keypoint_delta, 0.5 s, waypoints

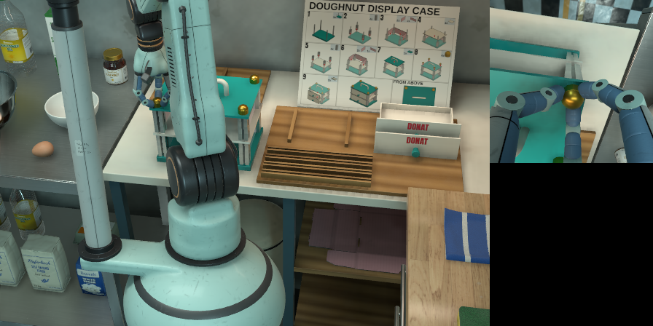R -245 906 1426, 0 100 1, -84 -1 55, 17, tips 0 -17 145, 17 7 145, -12 9 145. Base. Camera 1088, -2 61 79, 100 3 0

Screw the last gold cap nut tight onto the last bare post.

R500498500520500486480500514t500486501i510507501m486506501 B500500500
